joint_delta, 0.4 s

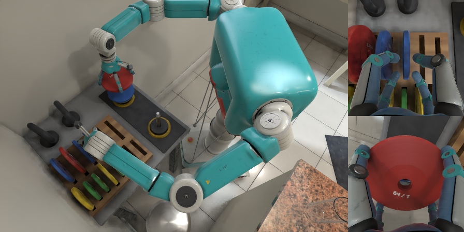R joints 85 31 -64 68 84 -96 35, 557 -118 909, -1 1 -100, 95 30 -1, 126, tips 0 -76 121, 75 0 122, 0 73 122, -75 0 122. L joints 65 40 -45 73 -106 66 -56, 648 165 884, 38 -43 -82, -13 -90 41, 35, tips 0 24 124, 24 0 123, 0 -24 123, -24 0 123. Torso joints 378. Base. Camera 382 499 1670, -7 -47 -88, -99 11 2

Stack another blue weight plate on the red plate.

R493490493494490506502495t500530507i452501504m500454504r545501505 L500476487472486481494500i500500500m500500500r500500500 B500500500
